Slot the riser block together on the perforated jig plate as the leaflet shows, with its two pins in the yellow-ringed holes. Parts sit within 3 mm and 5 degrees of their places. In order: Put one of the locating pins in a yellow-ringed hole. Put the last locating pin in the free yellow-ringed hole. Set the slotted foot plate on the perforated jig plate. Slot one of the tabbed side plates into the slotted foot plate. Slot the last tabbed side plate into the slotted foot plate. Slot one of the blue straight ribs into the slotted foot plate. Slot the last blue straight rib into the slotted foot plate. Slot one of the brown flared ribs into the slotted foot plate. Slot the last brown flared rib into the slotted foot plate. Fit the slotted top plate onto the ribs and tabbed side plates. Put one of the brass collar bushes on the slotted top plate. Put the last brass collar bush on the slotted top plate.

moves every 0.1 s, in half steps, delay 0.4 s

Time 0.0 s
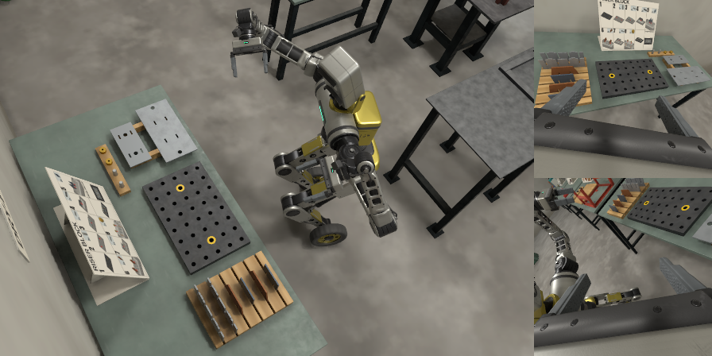C559 R532844565514552416406534505110e552872647 L573840445413548486485501599110e654873429

hold
R500496500 L500496500
R500488500e500488500 L500488500e500488500
R500476500e500476500 L500478500e504474501
R500464500e500464500 L500464500e504464501
R500456500e499458497 L500454500e483462495
R500454500e499456497 L500452500e473462492
R500454500e498456499 L500454500e486458497
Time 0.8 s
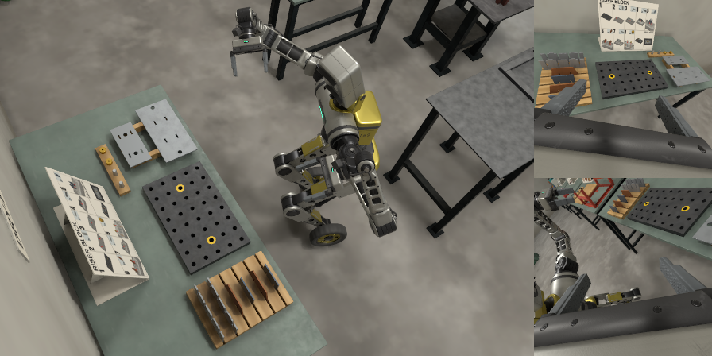C559 R532842565515552416406534505110e552871647 L573838444413548486485501599110e653872428

R500456500e500456500 L500456500e500456500
R500458500e500456500 L500456500e504456501
R500458500e500458500 L500458500e498458499
R500458500e500458500 L500458500e500458500
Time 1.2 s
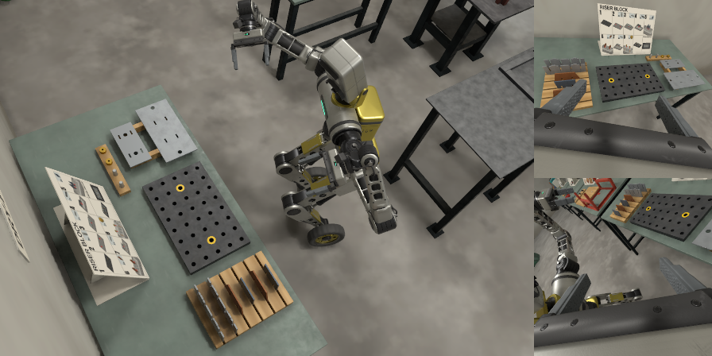C559 R532832565514552416406534505110e552862646 L573828445413548487486501599110e650864427

R500458500e500458500 L499458502e502456501
R500460500e500458500 L500458500e502458501
R500462500e500462500 L500462500e504460501
R500462500e500462500 L500462500e500462500
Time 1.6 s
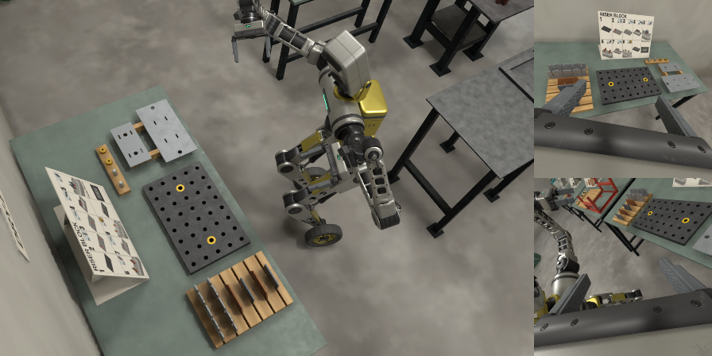C559 R532823565514552416406534505110e552853646 L574818444413548486485501599110e650855427

R500462500e500462500 L500462500e500462500
R500464500e500462500 L500462500e504462501
R500466500e500466500 L500466500e504464501
R500466500e500466500 L500468500e500466500
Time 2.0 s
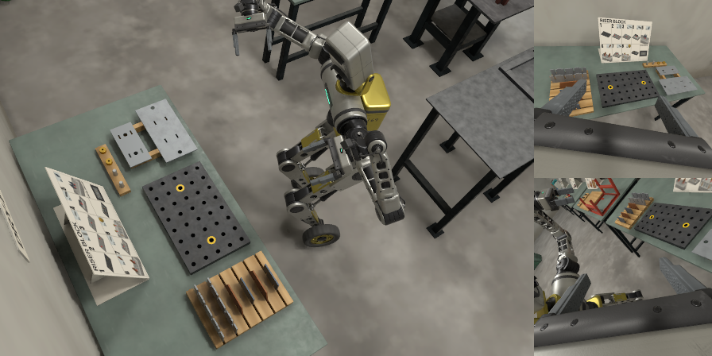C559 R532814565514552416406534505110e551844646 L573810445413548486485502599110e650846428

R500464500e500464500 L500466500e500466500
R500468500e499466502 L500466500e506464502
R500474500e502470505 L500474500e527462508
R500486500e502482505 L500486500e525476508
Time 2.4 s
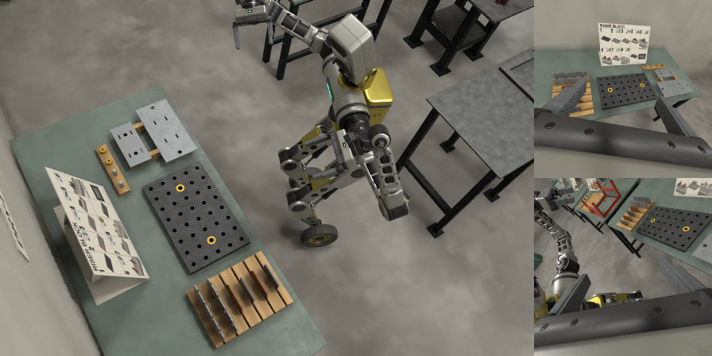C559 R532806565514552416406534505110e552836646 L574802445413548486485501599110e651838428

Le507490503
hold
hold
hold
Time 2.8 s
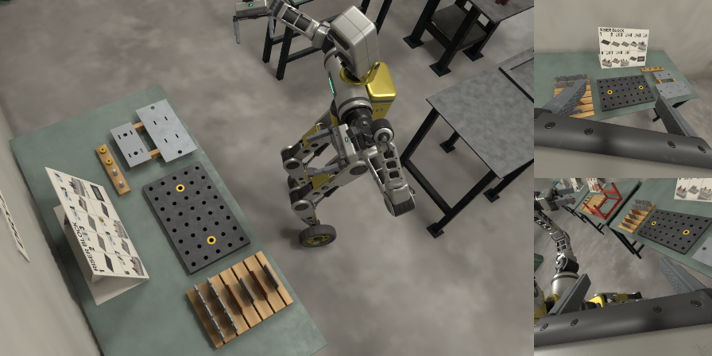C559 R532800565514552416406534505110e552828647 L573796445413548486485502599110e653830428

hold
B500500503
B500500513
B501500527
B502500541
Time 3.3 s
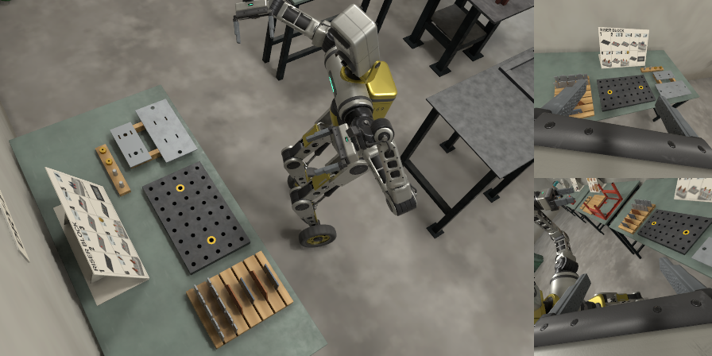C559 R532800565514552416406534505110e552828647 L574795445413548486485502599110e654829429

R499500497 L501500498 B502500552
R499500497 L503500499 B502500562
B502500569
B503500573
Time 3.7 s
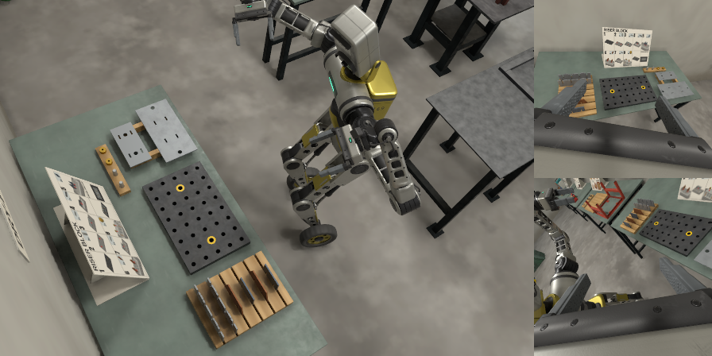C559 R532800561518552416406534501110e548828644 L578795442414548483481502598110e659829429

B503500574
B503500572
B502501567
B502501560
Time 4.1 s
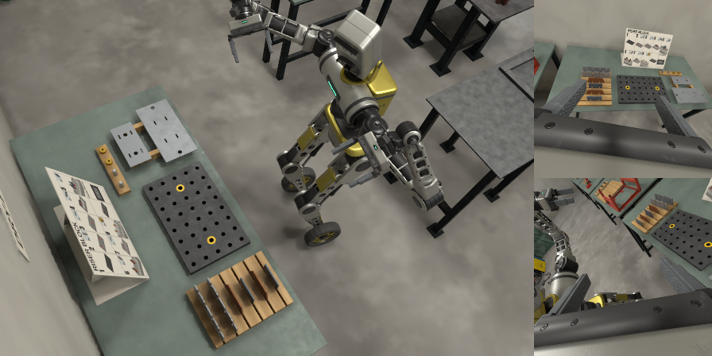C559 R532800542533552421407534484110e533828626 L599795433418548468464502593110e681829436

B501500550
B501500538
B501500525
L498500499 B501500511
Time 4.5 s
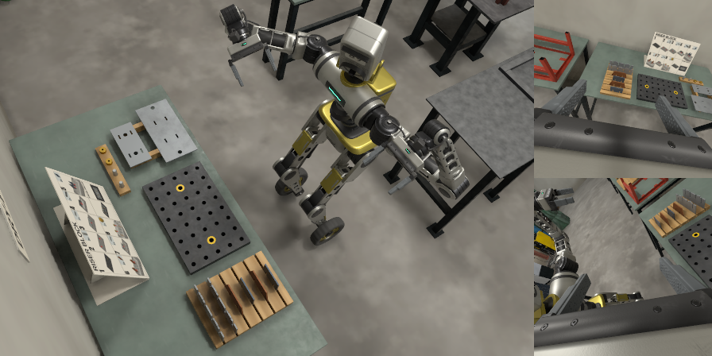C559 R536800519549552430413534464110e519828602 L625795428427548451445502583110e705829448

R499500502 L496500499 B506500502
B516500499
B529500499
B540500500
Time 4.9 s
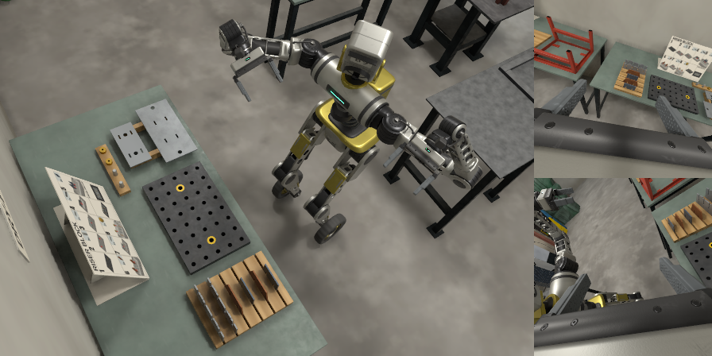C559 R541800507557552436418534454110e514828587 L640795427434547442435501576110e717829457

B550500500
B557500500
B562500500
B564500500
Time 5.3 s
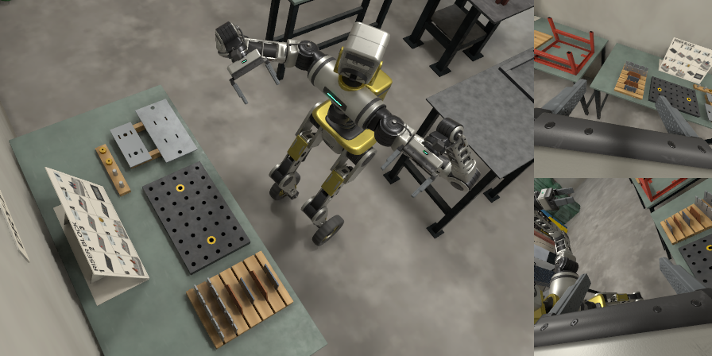C559 R536800503557552436418534454110e509828583 L636795423434547442435502576110e712829453

B563500500
B560500500
B555500500
B548500500
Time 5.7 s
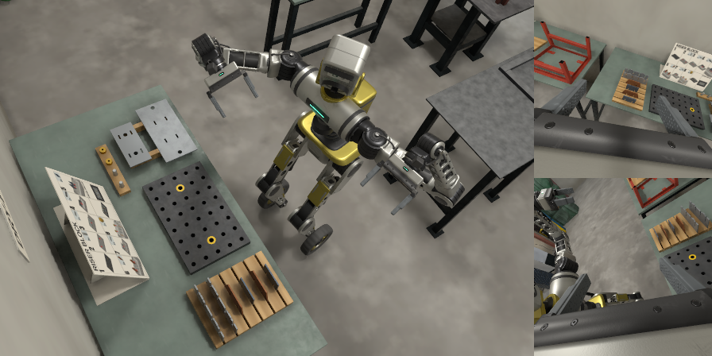C559 R518800488557552436418534454110e491828567 L617795408434548442435502576110e694829437

B538500500
B527500500
B515500500
B505500497
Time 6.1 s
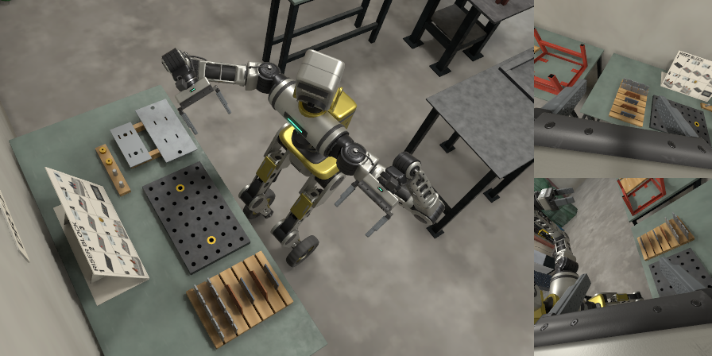C559 R497800470557552436418534454110e470828550 L597795390434548442435502576110e673829420

B500500488
B499500473
R497500501 L497500501 B501500458
L496500500 B502500446
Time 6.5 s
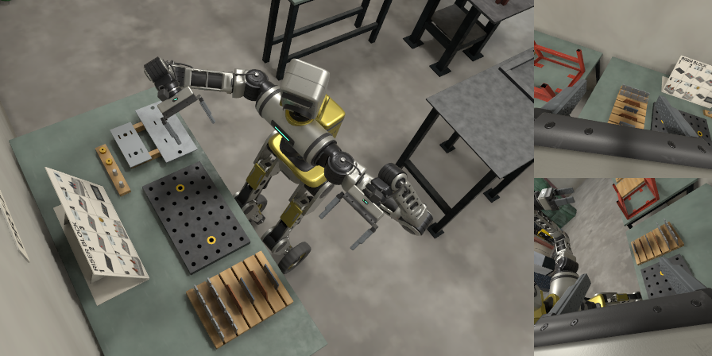C559 R487800462557552437418534454110e461828542 L587795382434548442435502576110e664829412

R497500501 L496500500 B503500437
R499500502 B503500431
B502500429
B502500430
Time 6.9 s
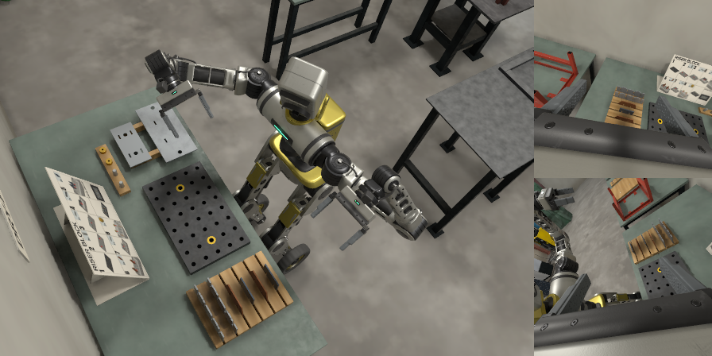C559 R485800469552552432415534460110e463828551 L578795382430548447441501580110e656829406

B502500433
B502500440
B501500451
B501500464
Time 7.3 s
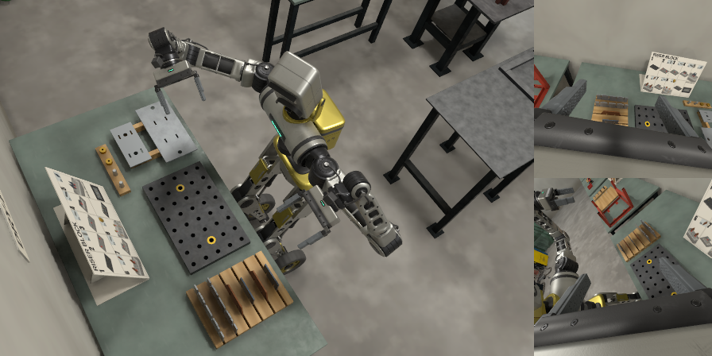C559 R477800489538552423409534478110e473828573 L550795385420548463458502591110e632829392

L503500499 B501500479
R501500498
R500500496 L503500499
hold
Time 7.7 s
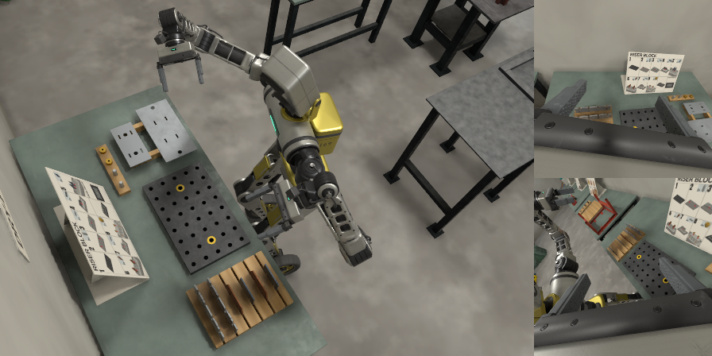C559 R474800508523552417406534495110e486828591 L527795392415548478475502597110e609829384

hold
hold
hold
L497496497501498503500
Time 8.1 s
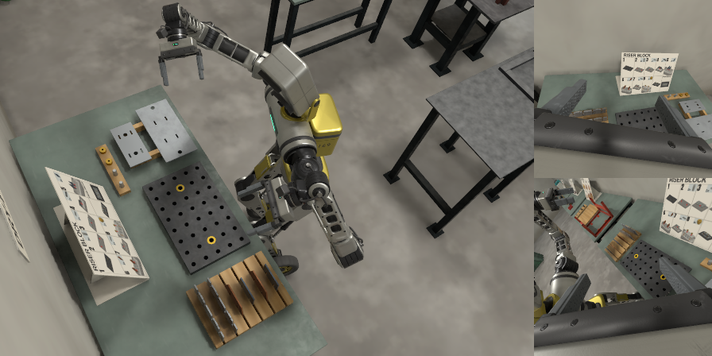C559 R474800511520552417406534499110e489828594 L523795394414548481479502598110e605829383

L492490493502496507500
L483482489502494512500
L477474482504492517500
L471464476506490524500
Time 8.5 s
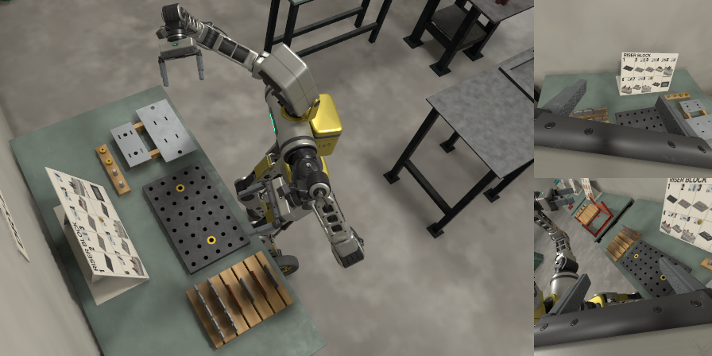C559 R474800511520552417406534499110e489828594 L523795394414547481479501598110e605829383

L467456470506486528500e496498499
L463448468506486535500e493498497
L460438465504486540500e493500497
L462430461502488544500e492494499
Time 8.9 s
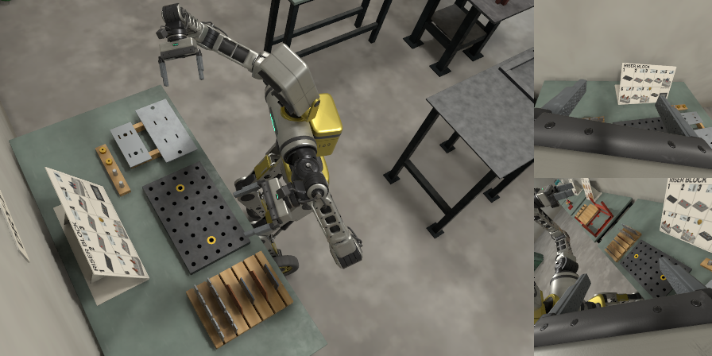C559 R474800511520552417406534499110e489828594 L519791391411539477474496596110e603829382

L463426462501490546500e490494498
L468420466499492551500
L470418473495494552500
L474418483490500552500e483500495
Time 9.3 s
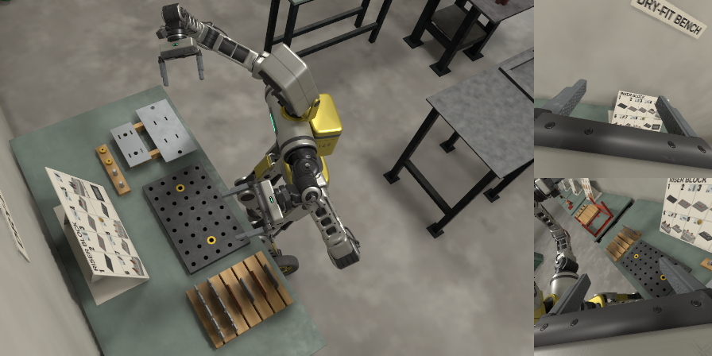C559 R474800511520552417406534499110e489828594 L511779383406515469466485593110e601829382

L476424495487506551500e490498498
L479432509481512548500e488500497
L477444525474518544500e483504495
L473462541471524536500e482506497
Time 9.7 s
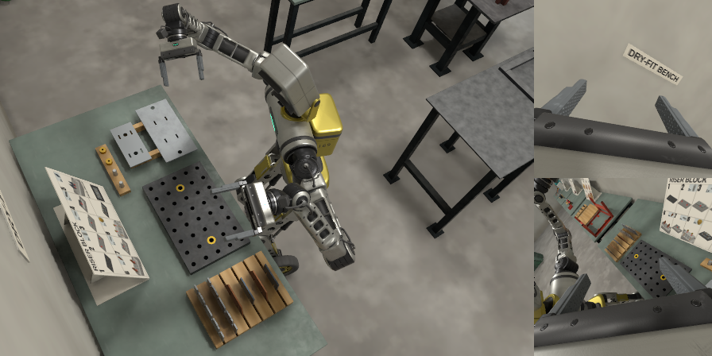C559 R474800511520552417406534499110e489828594 L504761376409481464469474592110e597829381

L472480555467528528500e481506495
L467504569463532518500
L461530577461536506500
L458554580461538495500
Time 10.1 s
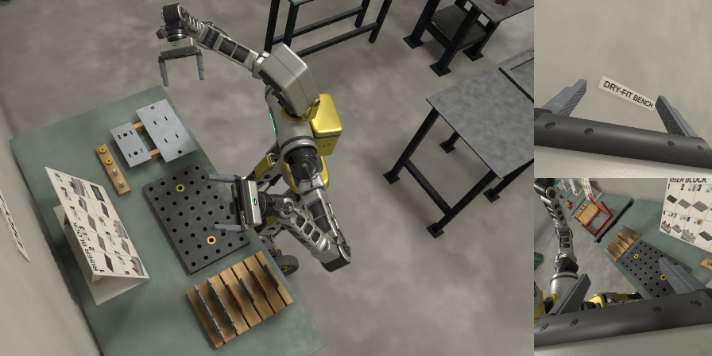C559 R474800511520552417406534499110e489828594 L499748379418447479487482597110e594829380

L456580579460538486500
L455606577460538476500e482514497
L457626567460534465500e482516497
Re498500499 L462644554464530456500e482518497
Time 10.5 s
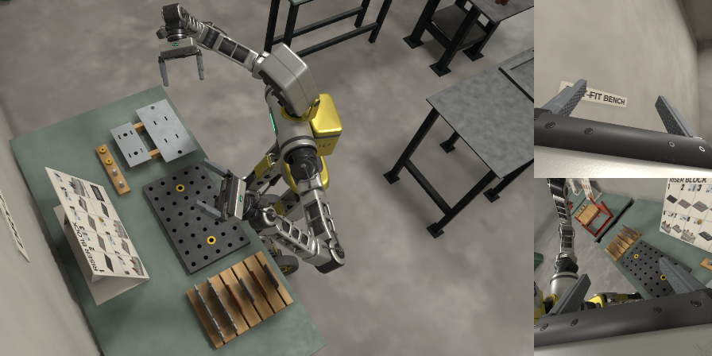C559 R474800511520552417406534499110e489828594 L491751394423438515513508599110e590831379

L469652540465526452500
L476658527467522448500
L484656513470516445500
Re499500502 L494652500473512444500e487516499
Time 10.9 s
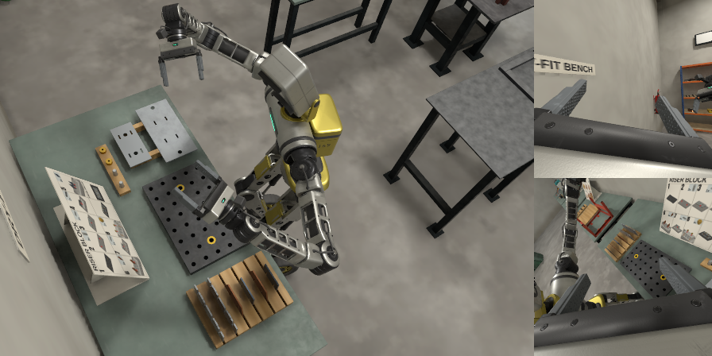C559 R474800511520552417406534499110e489828594 L482775410422464551543529586110e586833378

L504642491476508447500e488518502
L508632484479502449500e488516502
L514616482480500453500e491512501
L517600479482498459500e491512501
